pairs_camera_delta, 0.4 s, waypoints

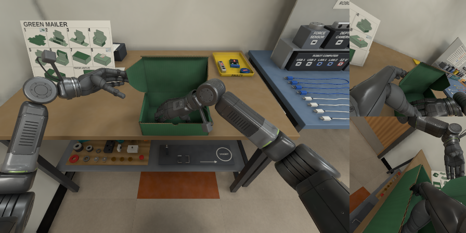R -7 20 624, -6 39 92, -100 3 -8, 96, tips 14 -13 122, 21 101 125, 4 106 125, -12 107 122, -28 104 102. L -166 -108 522, 94 23 26, 1 73 -68, 96, tips 15 12 123, 21 -106 124, 4 -106 125, -13 -107 121, -28 -103 103. Base. Head 0 37. Camera 1262, 0 -69 -73

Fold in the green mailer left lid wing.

R: position x=+2 y=+10 z=+9 rotation rx=-0.7 ry=+0.4 rz=-0.5 grip=-9 thumb thumb_x=+5 thumb_y=+5 thumb_z=+1 index index_x=+2 index_y=-10 index_z=+2 middle middle_x=+0 middle_y=+0 middle_z=+0 ring ring_x=+0 ring_y=+0 ring_z=+0 | L: position x=+38 y=+20 z=-18 rotation rx=-0.4 ry=-4.2 rz=-4.8 thumb thumb_x=+0 thumb_y=+0 thumb_z=+0 index index_x=+0 index_y=+0 index_z=+0 middle middle_x=+0 middle_y=+0 middle_z=+0 ring ring_x=+0 ring_y=-1 ring_z=+0 little little_x=+0 little_y=-1 little_z=-1 | base forward=+0 left=+0 turn_left=+0.0
